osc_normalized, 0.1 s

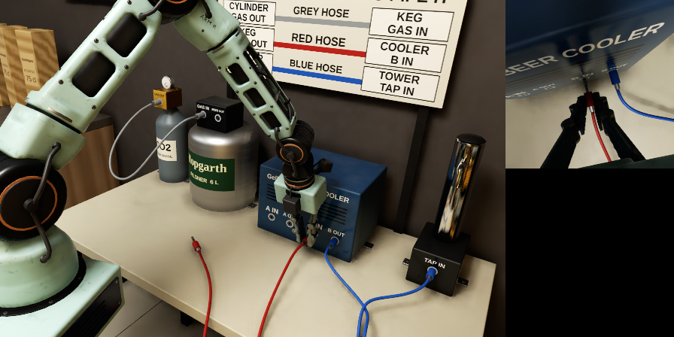R 475 -347 827, 32 -11 -94, -31 -95 0, 15. Base. Camera -338 -428 1358, 88 24 -41, 27 -96 3

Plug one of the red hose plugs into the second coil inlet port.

[0.035, -0.011, 0.001, 0.000, 0.000, 0.000, 1.00, 0.000, 0.000, 0.000]
